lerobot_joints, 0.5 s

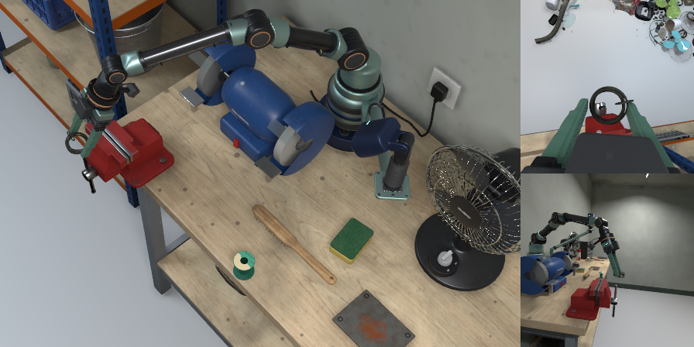R joints -20 55 45 53 -14, 628 235 183, 42 16 -90, 55 -83 11, 54. Camera 221 1252 1619, 0 -56 -83, -100 -5 3
{"j1.pos": -20.5, "j2.pos": 55.2, "j3.pos": 45.4, "j4.pos": 53.0, "j5.pos": -14.3, "grip.pos": 67}

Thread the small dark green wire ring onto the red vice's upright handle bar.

{"j1.pos": -20.7, "j2.pos": 58.4, "j3.pos": 49.7, "j4.pos": 45.4, "j5.pos": -14.2, "grip.pos": 63}
